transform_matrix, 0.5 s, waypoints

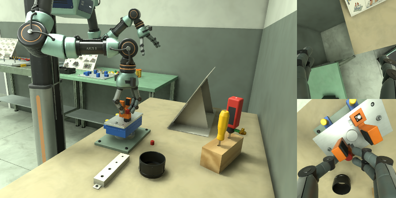R 377 -382 141, 0 0 -100, 79 61 0, 21, tips 0 -20 145, 12 19 147, -12 19 147. L 462 259 340, 47 0 -88, -62 -71 -33, 126, tips 0 75 145, 12 -74 147, -12 -74 147. Base. Camera 453 -1171 418, 1 96 -28, 100 1 5
right matrix: -0.612 0.791 -0.003 0.377 0.791 0.612 -0.001 -0.382 0.001 -0.003 -1.000 0.141; gripper: 0.021; thumb: 0.000 -0.020 0.145; index: 0.012 0.019 0.147; middle: -0.012 0.019 0.147
left matrix: 0.627 -0.621 0.470 0.462 -0.704 -0.711 0.000 0.259 0.334 -0.330 -0.883 0.340; gripper: 0.126; thumb: 0.000 0.075 0.145; index: 0.012 -0.074 0.147; middle: -0.012 -0.074 0.147
base: 0.000 0.000 0.000

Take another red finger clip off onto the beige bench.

right matrix: -0.612 0.791 -0.003 0.377 0.791 0.612 -0.001 -0.381 0.001 -0.003 -1.000 0.141; gripper: 0.000; thumb: 0.000 -0.009 0.145; index: 0.012 0.007 0.147; middle: -0.012 0.007 0.147
left matrix: 0.627 -0.621 0.470 0.462 -0.704 -0.711 -0.001 0.259 0.334 -0.330 -0.883 0.340
